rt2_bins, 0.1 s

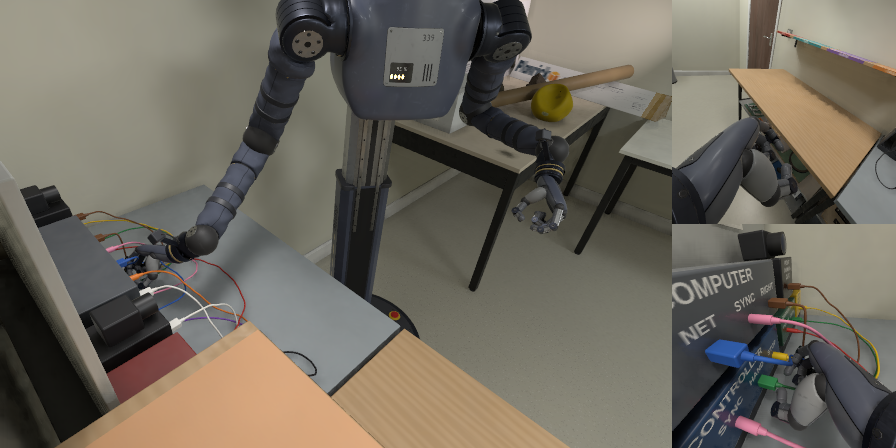R 163 -655 62, 32 -59 -74, -83 -55 8, 10, tips 18 29 106, 17 65 108, 6 44 74, -10 40 66, -21 39 59. L 336 240 269, 19 -74 -64, -97 -25 0, 11, tips 18 -29 107, 17 -65 108, 6 -43 74, -10 -40 66, -21 -39 59. Base. Camera 952 -365 786, -78 21 -59, 22 97 6

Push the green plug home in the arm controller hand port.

0 128 129 129 128 128 128 227 128 128 128 128 128 128 128 128 128 128 128 128 128 128 128 128 128 128 128 128 128 226 128 128 128 128 128 128 128 128 128 128 128 128 128 128 128 128 128 128
